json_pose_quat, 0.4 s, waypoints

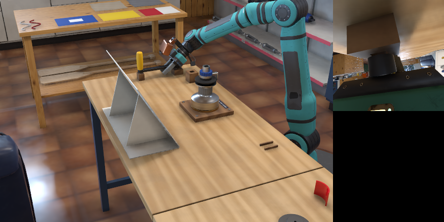R 625 -453 845, 74 17 -65, -22 98 0, 24. Camera 884 1492 1648, -12 -88 -47, -99 14 -2
{"arm": {"position": [0.625, -0.453, 0.845], "rotation": [0.418, -0.101, 0.902, 0.046], "gripper": 0.024}}

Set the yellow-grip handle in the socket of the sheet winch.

{"arm": {"position": [0.613, -0.428, 0.927], "rotation": [0.424, -0.056, 0.904, 0.028], "gripper": 0.000}}
